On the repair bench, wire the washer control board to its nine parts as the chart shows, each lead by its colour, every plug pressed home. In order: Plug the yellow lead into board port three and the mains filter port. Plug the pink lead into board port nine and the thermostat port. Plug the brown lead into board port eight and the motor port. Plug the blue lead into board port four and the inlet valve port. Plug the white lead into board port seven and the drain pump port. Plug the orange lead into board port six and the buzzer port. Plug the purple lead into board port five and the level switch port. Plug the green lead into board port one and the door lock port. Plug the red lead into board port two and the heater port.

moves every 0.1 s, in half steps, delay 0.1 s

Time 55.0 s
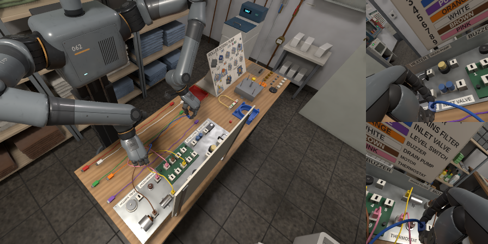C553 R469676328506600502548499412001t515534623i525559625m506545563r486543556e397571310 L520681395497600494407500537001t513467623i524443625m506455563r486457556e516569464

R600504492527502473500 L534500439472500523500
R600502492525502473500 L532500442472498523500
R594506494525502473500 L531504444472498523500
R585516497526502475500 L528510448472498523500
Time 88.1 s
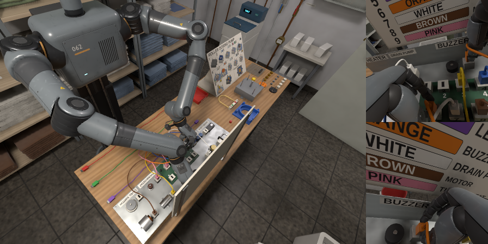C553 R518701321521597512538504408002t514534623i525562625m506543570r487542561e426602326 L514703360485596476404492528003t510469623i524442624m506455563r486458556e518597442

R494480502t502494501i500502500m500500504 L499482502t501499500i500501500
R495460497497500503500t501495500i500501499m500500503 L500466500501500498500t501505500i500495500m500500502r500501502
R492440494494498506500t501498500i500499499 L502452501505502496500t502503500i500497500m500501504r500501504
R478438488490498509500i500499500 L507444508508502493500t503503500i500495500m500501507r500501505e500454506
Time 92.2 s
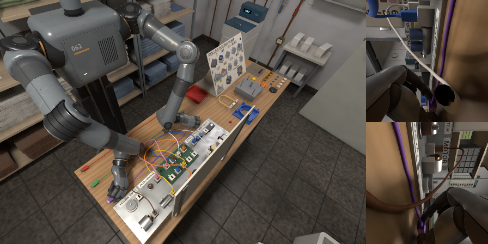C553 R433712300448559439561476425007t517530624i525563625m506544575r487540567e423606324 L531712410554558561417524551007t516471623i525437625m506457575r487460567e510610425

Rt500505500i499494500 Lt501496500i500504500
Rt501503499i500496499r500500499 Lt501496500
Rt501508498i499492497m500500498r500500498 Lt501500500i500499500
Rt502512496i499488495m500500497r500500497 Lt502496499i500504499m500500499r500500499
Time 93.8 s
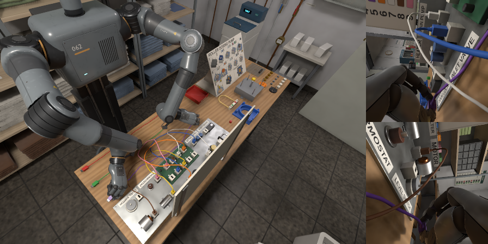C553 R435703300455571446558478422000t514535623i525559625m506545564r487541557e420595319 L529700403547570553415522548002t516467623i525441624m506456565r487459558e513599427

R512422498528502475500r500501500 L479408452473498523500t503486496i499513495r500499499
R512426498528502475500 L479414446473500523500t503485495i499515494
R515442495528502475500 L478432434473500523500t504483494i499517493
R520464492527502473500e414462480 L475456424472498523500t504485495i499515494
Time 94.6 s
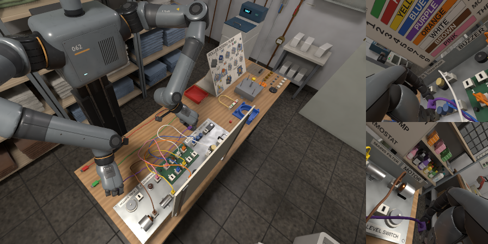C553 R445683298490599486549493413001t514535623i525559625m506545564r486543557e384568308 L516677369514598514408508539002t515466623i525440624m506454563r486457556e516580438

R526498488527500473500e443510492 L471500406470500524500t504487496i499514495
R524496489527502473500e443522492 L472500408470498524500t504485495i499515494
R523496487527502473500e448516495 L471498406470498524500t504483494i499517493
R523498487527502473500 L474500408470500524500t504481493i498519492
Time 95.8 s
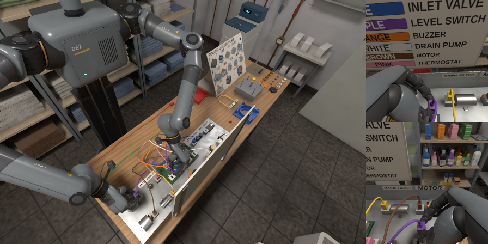C553 R461691296541582539549516414001t517534623i525559625m506545564r486543557e370581304 L500691323469586459409486539001t513465623i525441624m506454563r486457556e513603428

R502532514505502494500 L495532506496500501500t505484495i499516494
R502516512 L495520506t504490497i499510496
R500508508500500500500 L497510505t504492498i499508497
Li499509497
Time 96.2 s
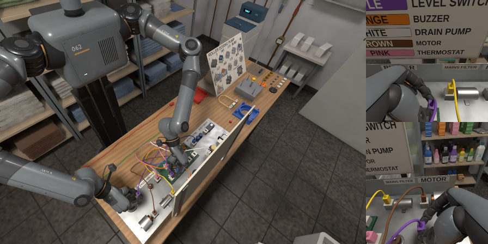C553 R462697299545579542550517415001t517534623i525559625m506545564r486543557e368592303 L500697324468584457409485539001t513466623i525441625m506454563r486457556e512609428

Lt504491498
hold
hold
R494508500499500496500 L500506500502492508500
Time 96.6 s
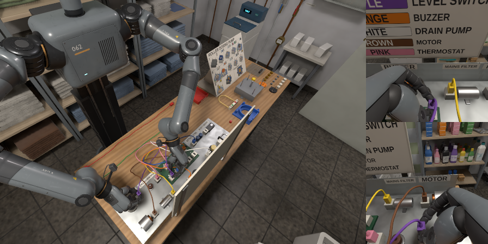C553 R462697299544579542550517415001t517534623i525559625m506545564r486543557e368592303 L500698324468584457409485539002t514466623i525441625m506454563r486457556e512609428

R491518499498498494500 L500514500504484511500
R493518498 L498514499502488508500
R500510500 L499510498
R500508500 L500510500
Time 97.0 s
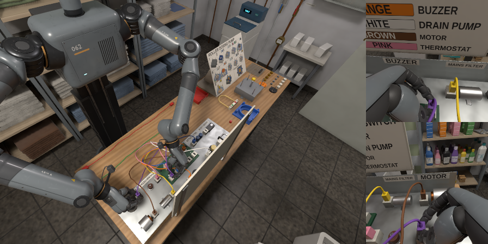C553 R461700298546579542551515415001t517534623i525559625m506545564r486543557e366596304 L499700324467583456407480531002t514466623i525441625m506454563r486457556e511611427

R500508500 L501514502t504489497i499511496
R500508500 L500514500502500499500t504486496i499513495
R499508498 L500516500t504484495i499515494
R499508498 Lt504482494i498517493
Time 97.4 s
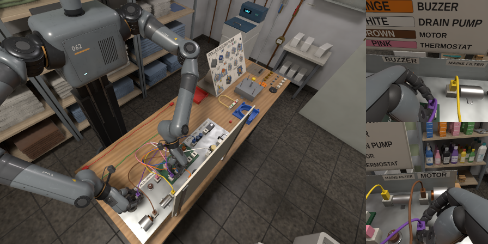C553 R461702299546579541551515415002t517534623i525559625m506545564r486543557e366598304 L500701324467584456407480531002t514466623i525441625m506454562r486457556e510612426

Lt505481493i499519492
Lt505480493i498520492
hold
hold
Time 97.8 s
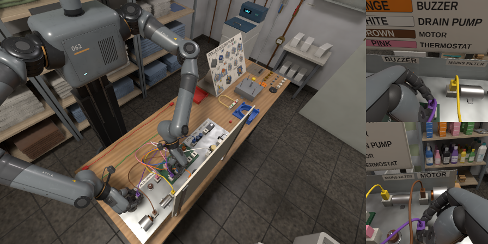C553 R461702298546578541551515415002t517534623i525559625m506545564r486543557e366598304 L500701324467584457407480531001t513466623i525442625m506454562r486457556e510612426

hold
R502508501495500506500t505524491i498475489 L500514500509496495500t506476491i498523489
R503512503491500511500t505526490i498473487 L500516500517494488500t507474490i498525488
R502514501489500512500t505527489 L500518500520496483500t507473489i498525487
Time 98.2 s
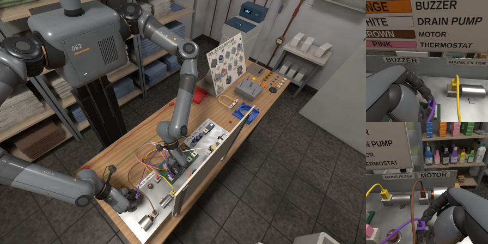C553 R461702299545580539551514415001t517534623i525559625m506545564r486543557e366598304 L500702324471587460406482529001t513465623i524442625m506454563r486457556e509612425

R501516502487500512500t503527489 L500520500520498483500
R501520502487500512500 L500522500521500485500
R502522499489500512500 L502524499517500487500
R500522500491500511500 L502524499514500490500
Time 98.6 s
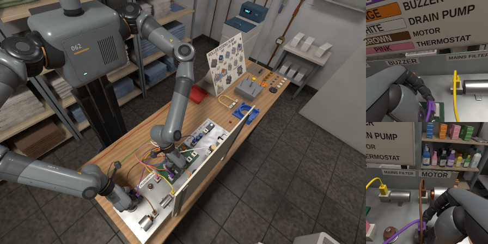C553 R461703299539587532550509414001t515534623i524558625m506545564r486543557e366600304 L500703324481594471404489526001t512466623i524443624m506454563r486457556e506610418

R500524500493500511500 L500526500510500493500
R499528498496500507500 L500528500
R498528499498500507500 L500528500
R498522499 L500522500
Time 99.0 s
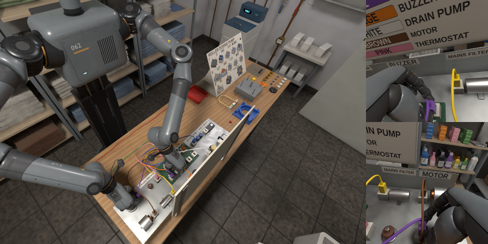C553 R461704299535589528549507413001t515535623i525558625m506545564r486543557e367601304 L500703324485596475404492525000t512466623i524443624m506454563r486457556e503610415

R496512499 L501514502
R496504499 L501504502
R496498499 L501496502
R496496501
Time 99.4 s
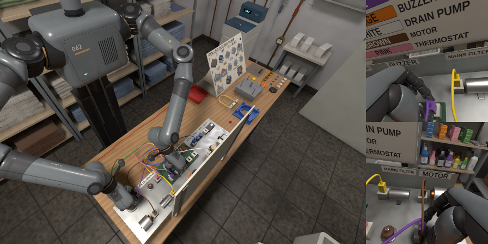C553 R461703299534590528549508413001t514535623i525558625m506545564r486543557e367600304 L500703324485596476404491525000t511466623i524443624m506454563r486457556e504610415

hold
L499496504
hold
hold
L499498502i498524488m500501500
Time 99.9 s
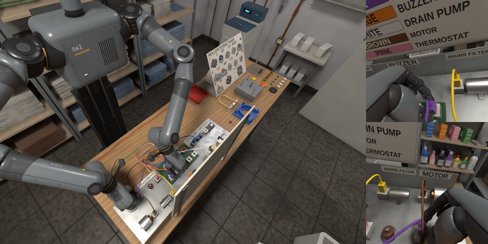C553 R461703299533590528549509413001t514535623i525558625m506545564r486543557e367599304 L500703324485596476404491525000t511466623i524443624m506454563r486457556e504609415

R496496499t505519493i499481491m500499502r500499502 L499500502t507481493i499516493m500501503r500501502
Rt504504498i500496497m500500506r500498506 Lt506496498i500502498m500500506r500501505
R498494499t503493501i501506500m500499510r500498508 L499496502t506506501i501492501m500501509r500503507
R498488499t503492500i501507500m500500509r500498507 L501490502t505508501i501491501m500500507r500502508
R498480501t502495501i501504501r500500504 L501480502502500499500t504505501i500494501m500500507r500500508
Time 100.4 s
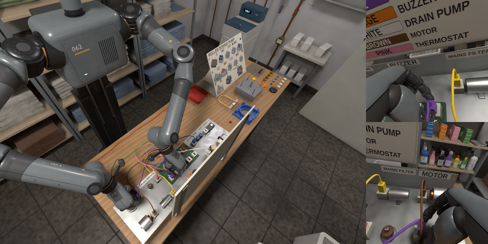C553 R461702299533590528549509413005t516531623i525562624m506544572r487540564e367599304 L500702324485596476404491525005t515469623i525438624m506456570r487460562e504609415

R498466501497500503500t500496500i500503500m500500502 L503460503503500497500t502505500m500500506r500499506
R497450497495500506500t499500500i500499500 L506440506506500494500t502503500i500501500m500501505r500499504
R491442499492500507500i500499500 L506436521512502492500t501502500m500501500r500501500
R481446500487498512500t500501500 L507444542516502491500m500500498r500500498
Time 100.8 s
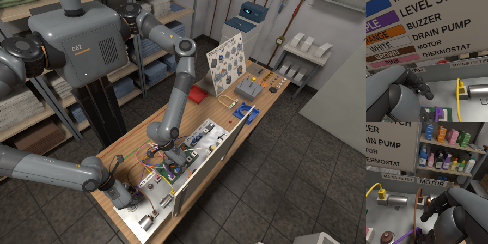C553 R460694298531592525549507413011t517527623i525565625m506544575r487540566e364594304 L501692326488597480403493525012t518474624i525435625m506456578r487459569e506604416

R471458507484498515500 L508464569516500491500t499499500
R458474515482498518500 L510482589517500488500t498498500
R450488522481498518500e481480506 L508494602517500488500
R445496525479498521500e485484505 L507498606518502490500
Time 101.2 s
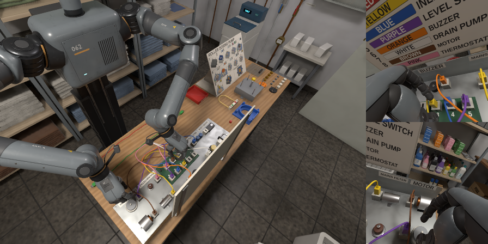C553 R450686300518598511549501413010t517528624i525565625m506544575r487540566e358586305 L503685345497600494403499525011t517473624i525435625m506456575r487459567e512593425

R440496529479498521500e489488505 L505498607518502490500
R440496529479498521500 L504498603517500488500
R440498529479500521500 L504502603519500488500
R440502529479500521500 L506502603520500490500
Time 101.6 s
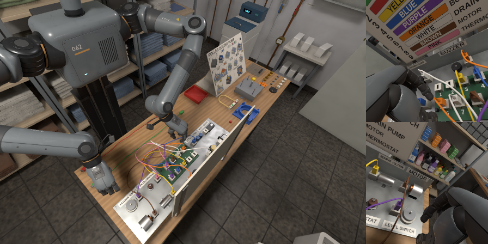C553 R438685305505600497551495414010t517528624i525565625m506544575r487540566e356584306 L504685365504600504404503526010t517472624i525435625m506456575r487459567e515588432

R443506526479498521500 L506502603518500490500
R447508525479498521500 L506502603519500488500
R453510525479498521500 L508506602521500487500
R456514522479498521500 L510510601521502487500
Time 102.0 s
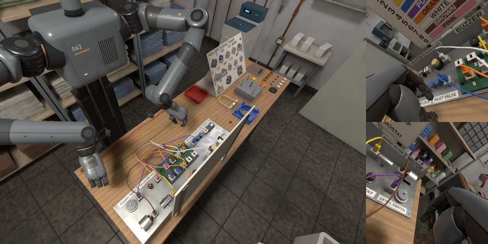C553 R424686311488597479553489416010t517528624i525565625m506544575r487540566e356586306 L506685391514597520404508528010t517472624i525435625m506456575r487459567e518584442

R458516519479498521500 L508516602523502487500
R458516519479500521500 L506520601524500484500
R462520520479500521500 L504522597524500484500
R468526518479498521500e566534490 L502526589524500484500
